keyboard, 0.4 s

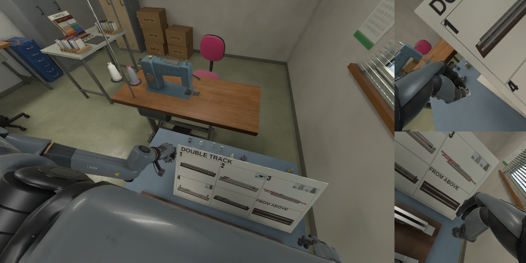R 370 614 -75, 0 100 -1, 37 1 93, 29, tips 17 24 123, 26 69 125, 6 70 124, -13 40 66. L -136 633 284, 0 100 1, -54 1 -84, 0, tips 17 -39 124, 24 -55 125, 6 -55 125, -13 -40 61. Base. Camera 742, 0 81 58, 100 0 0

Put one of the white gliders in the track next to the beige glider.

L> a56 r7 s88 i1 q9 ring 0 -1 -3
